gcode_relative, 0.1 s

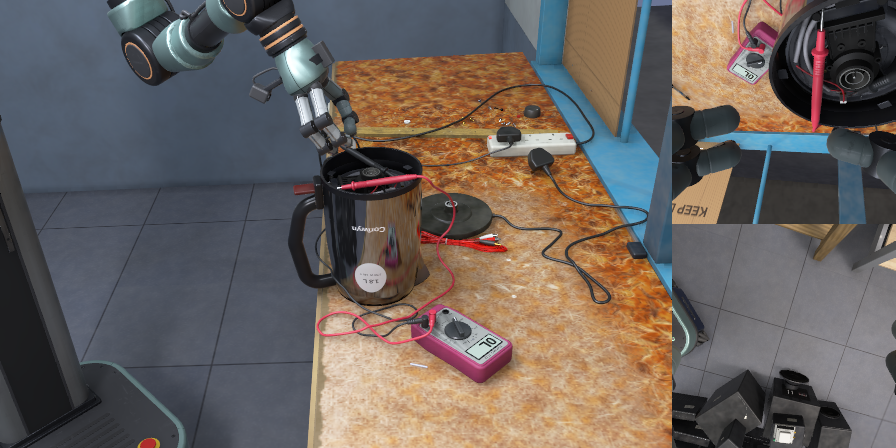R 651 -245 347, 16 23 -96, 90 -43 5, 126, tips 0 -75 146, 12 74 147, -12 74 147. L 590 335 274, 48 19 -86, -53 84 -11, 48, tips 0 33 131, 12 -32 132, -12 -32 132. Camera 1245 -283 704, -63 57 -53, 69 72 -6

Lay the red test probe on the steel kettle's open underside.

T2 G91 G1 X-11.4 Y-14.3 Z13.3 A1.7 B-6.2 C-0.6 S49.7
